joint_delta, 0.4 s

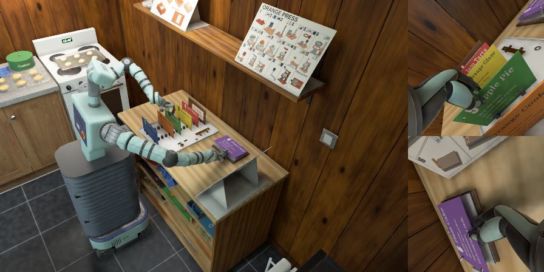R joints 59 66 -71 63 135 -12 124, 695 -416 50, 91 42 4, 12 -17 -98, 0, tips 14 34 104, 18 45 105, 4 41 104. L joints 115 38 -107 104 79 -77 129, 545 29 127, 9 4 -100, -99 -5 -9, 8, tips 13 -29 105, 18 -50 105, 3 -50 105. Torso joints 213. Base. Camera -251 -1481 1391, 44 62 -65, 83 -56 3

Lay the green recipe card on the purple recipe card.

R495495508495501498494503t499498500i500503500m499506501 L500499500497501501498492t500493500i500507501m500507500 B500500500
